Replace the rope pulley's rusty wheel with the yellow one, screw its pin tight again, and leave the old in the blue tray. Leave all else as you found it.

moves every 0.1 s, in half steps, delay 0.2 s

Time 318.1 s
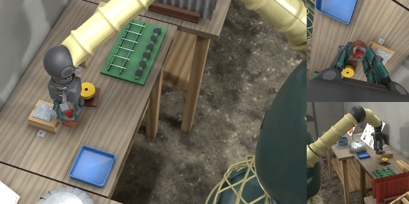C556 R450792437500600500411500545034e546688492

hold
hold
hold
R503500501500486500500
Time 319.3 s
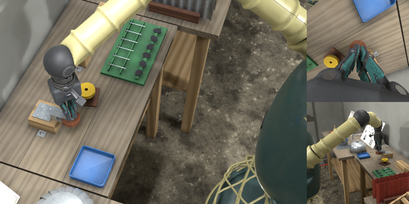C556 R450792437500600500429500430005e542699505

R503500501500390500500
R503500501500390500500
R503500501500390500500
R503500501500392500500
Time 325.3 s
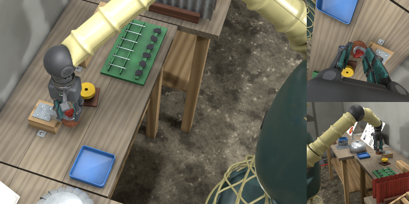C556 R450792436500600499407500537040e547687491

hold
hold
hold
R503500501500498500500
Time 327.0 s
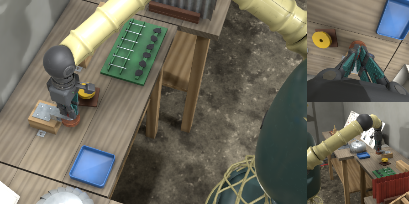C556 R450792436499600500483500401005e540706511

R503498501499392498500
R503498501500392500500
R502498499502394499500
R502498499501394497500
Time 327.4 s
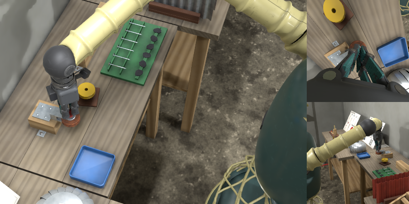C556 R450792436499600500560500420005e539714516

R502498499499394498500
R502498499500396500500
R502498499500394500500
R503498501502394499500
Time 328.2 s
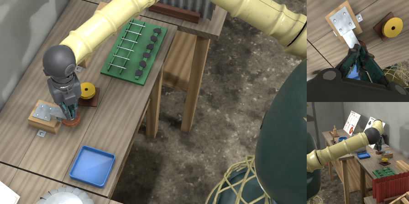C556 R450792436500600500572501570005e536728521

R503500501500394500500
R503500501500394500500
R503500501500394500500
R503500501500394500500
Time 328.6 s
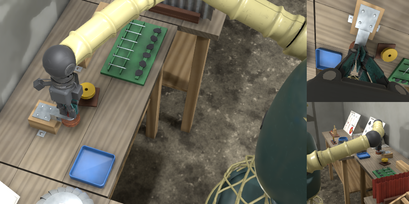C556 R450792436500600499511501599005e535732522

R503500501500416500500e492544507
R503500501500458500500
R503500501500488500500
hold
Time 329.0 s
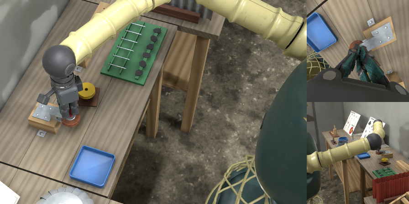C556 R450792436500600500447500585005e534739523

R503500501500498500500
hold
hold
R503500501500500500534
hold
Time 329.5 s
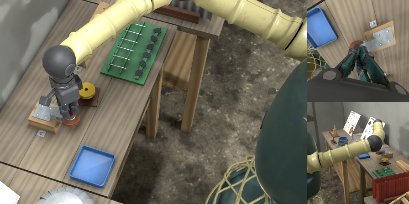C556 R450792436500600500446500584005e534739523

hold
hold
hold
hold
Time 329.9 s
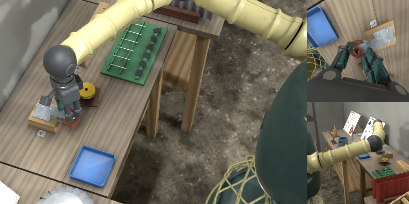C556 R450792437500600500446500584040e534739523

R500500500500518500500e503480498
R502500499500560500500e506460494
R501496497500592500500
R500496500500602500500
R498498501500602500500
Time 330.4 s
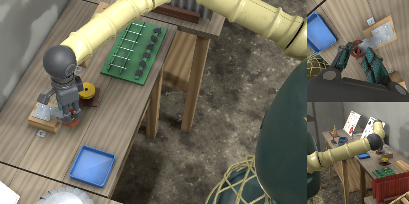C556 R450792436500600500474500597040e535733522

R500500500500602500500
R502500499500604500500
R500500500500604500500
R500498500500602500500
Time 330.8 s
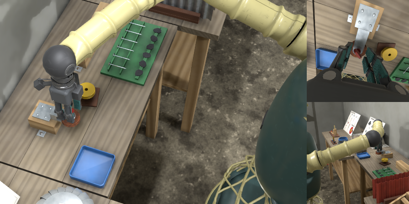C556 R450792436500600500550500586040e535728521

R500498500500602500500
R500498500498602501500
R500500500498604501500
R500498500500604500500
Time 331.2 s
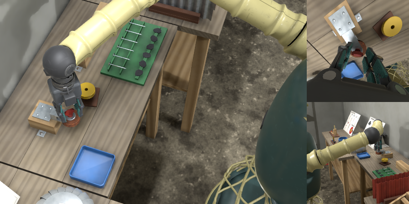C556 R450791436500600500597500525040e537723519

R500498500500602500500
R500500500500602500500e508466486
R501500502500602500500
R502500499500602500500
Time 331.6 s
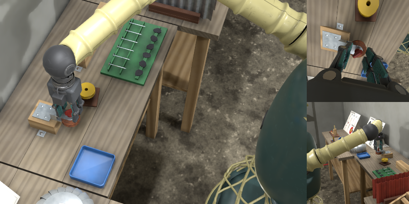C556 R450792436500600500580500440040e538716517

R502500499500604500500
R500500500500608500500
R498498501500608500500
R500498500500608500500
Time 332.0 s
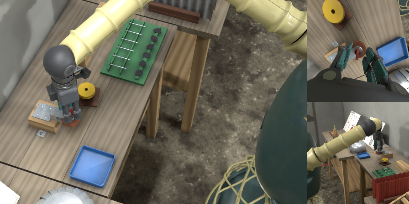C556 R450792436500600500523500403040e540709513

R500498500500602500500
R500500500500594500500
R500500500500594500500e507476480
R502498499500598500500
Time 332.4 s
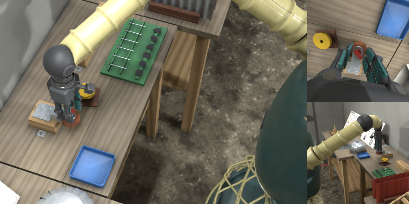C556 R450792437500600500439500421040e542702507

R502500499500604500500
R499498498500608500500
R498498501500608500500
R500498500500608500500
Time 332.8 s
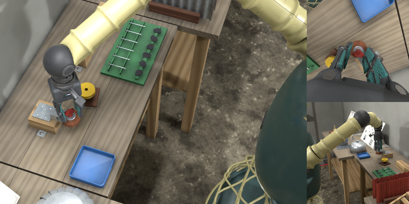C556 R450792436500600500402500478040e544695501

R502498499500594500460
R502500499500552500500
hold
hold
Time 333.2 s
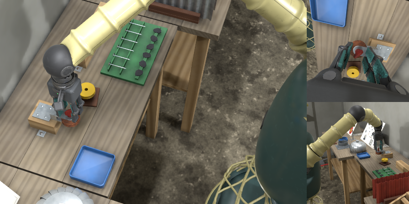C556 R450791436500600500413500549030e546688493

R502500499
hold
R502500499500486500500
R502500499502444499500
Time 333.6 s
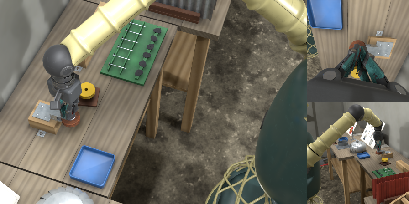C556 R450792437500600500414500551005e546688493

R502500499502406499500
R502500499500394500500e489534541
R502500499500390500500
R502500499500388500500
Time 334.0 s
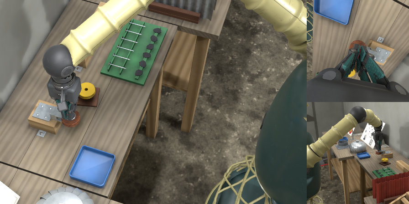C556 R450792437500600500400500505005e544694500

R503498498500390500500
R503498498500390500500
R503498498500390500500
R503498498500390500500
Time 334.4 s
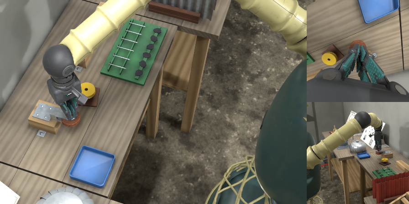C556 R449791437500600500429500429005e542703508

R503498498500390500500
R503498498500392500500
R504498500499394498500
R504498500499396498500
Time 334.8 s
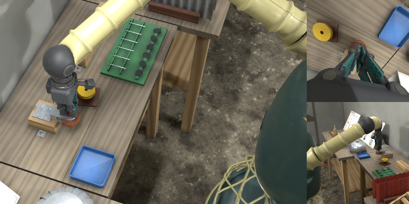C556 R449791436499600500504500400005e539711514

R504498500500394500500
R504498500500394500500
R504498500501396497500
R503498501501394497500
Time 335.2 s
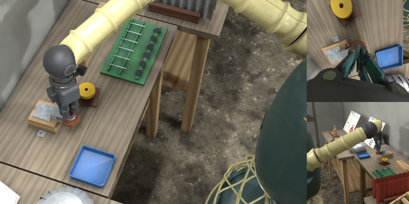C556 R450791436499600500580501440005e538718518

R503498501500396500500
R503498501500396500500
R501498502502394499500
R501498502502394499500
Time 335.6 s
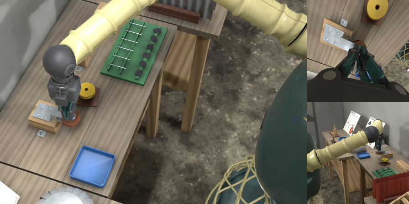C556 R450791436499600500600501505005e536725520

R501498502500396500500
R501498502500396500500
R501500502503396501500
R501500502501396502500
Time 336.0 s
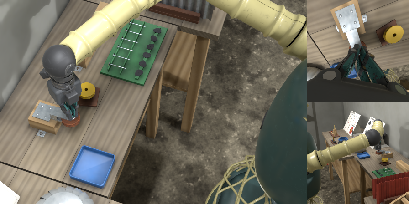C556 R450791436500600499558500581005e535730521

R501500502500398500500
R501498502500398500500e494530506
R500498500501398502500
R500498500500412500500
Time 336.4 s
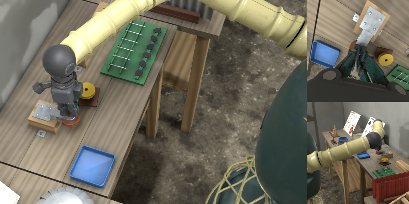C556 R450791436500600500483500599005e534736522

R500498500500452500500
hold
hold
R500498500500500500534
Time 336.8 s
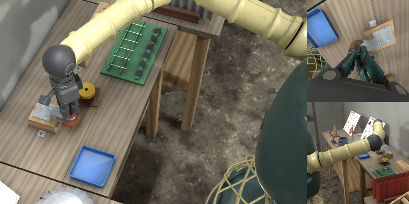C556 R450791437500600500445500584005e534738523

hold
hold
hold
R502500499501502502500
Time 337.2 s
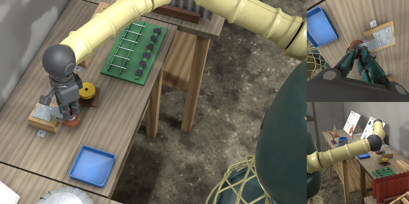C556 R450791437500600500445500584035e534738523

R502500499500532500500e505474497
R500500500500574500500e509452492
R500498500500598500500
R502498499500602500500
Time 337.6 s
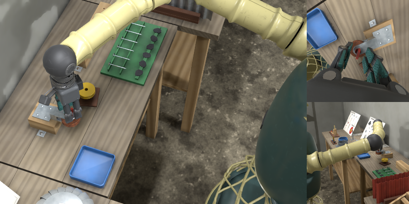C556 R450791437500600500461500592040e535732522

R500500500500602500500
R500500500500602500500
R503498501498602501500
R503500501498604501500
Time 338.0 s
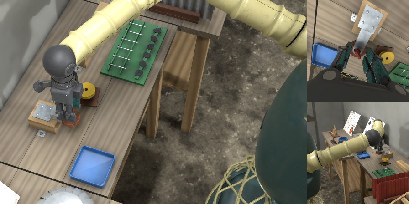C556 R450791436500600500538500593040e536727520

R501498502500604500500
R501498497500602500500
R499498498500602500500
R500500500500602500500
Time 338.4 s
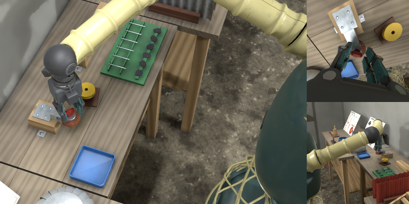C556 R450791437500600500593500538040e537721519

R499500498500604500500
R499498498500602500500
R500500500500602500500
R500498500498602501500
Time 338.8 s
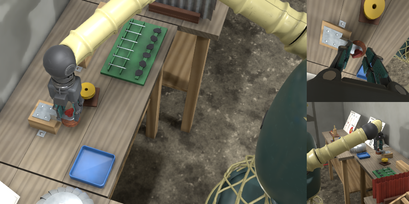C556 R450791436500600500592500461040e538715516

R500498500498604501500e510462481
R500498500500606500500
R502498499500604500500
R500498500500600500500
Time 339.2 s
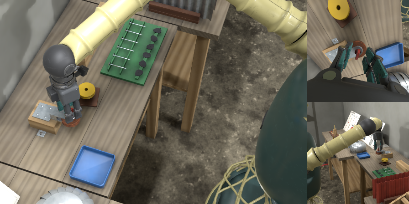C556 R450791436500600500527500404040e540707512

R500498500500594500500e506478483
R500500500500594500500
R500502500500602500500
R500498500500606500500
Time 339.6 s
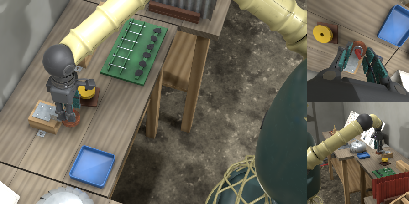C556 R450791437500600500454500411040e542701507

R501498497500608500500
R500498500500608500500
R502498499500608500500
R502498499500608500500
